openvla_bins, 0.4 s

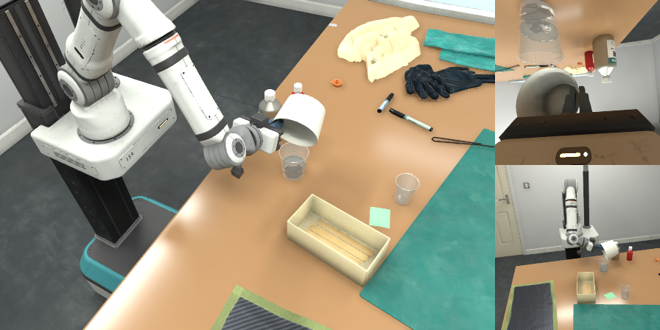R 73 -103 1024, 54 -33 77, -83 -38 41, 6. Camera 832, -7 -68 -73

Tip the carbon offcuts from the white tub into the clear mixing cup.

126 131 126 142 133 122 0
